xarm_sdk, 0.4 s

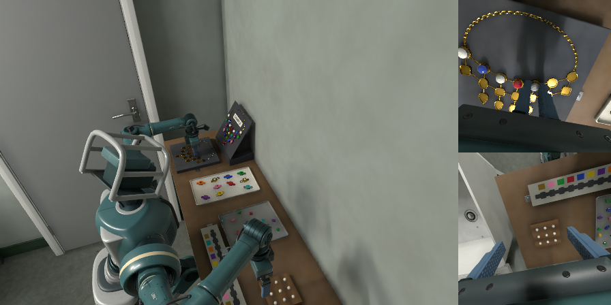R 353 -326 237, 0 0 -100, 0 100 0, 110. L 347 563 44, 1 0 -100, 0 -100 0, 14. Base. Camera 157 -792 1124, 21 75 -63, 95 -31 -5
right.set_servo_cartesian([353.2, -325.7, 236.8, 180.0, 0.0, 180.0])
right.set_gripper_position(850)
left.set_servo_cartesian([347.3, 563.4, 43.7, 179.8, -0.3, 0.1])
left.set_gripper_position(108)
base.move(0.0, 0.0, 0.0)

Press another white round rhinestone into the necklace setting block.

left.set_servo_cartesian([347.3, 563.3, 34.8, 179.8, -0.4, 0.1])
left.set_gripper_position(0)
base.move(-0.1, 0.2, 0.0)
